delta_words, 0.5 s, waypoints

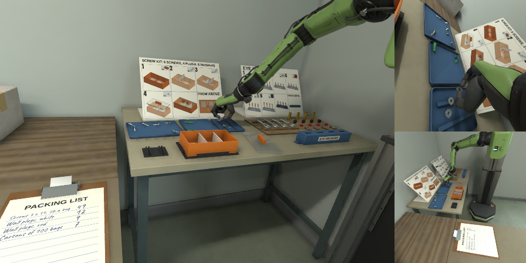R 145 313 957, 3 97 26, -95 -5 31, 4, tips 18 33 106, 18 59 108, 6 44 66, -10 42 59. Base. Camera 1156, 4 37 93, 99 -11 0

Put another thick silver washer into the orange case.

R right 1 up 19 near 117 tipnear 6 cw 23 tipleft 5 close 4t500504498i501494497m500500498r500501498
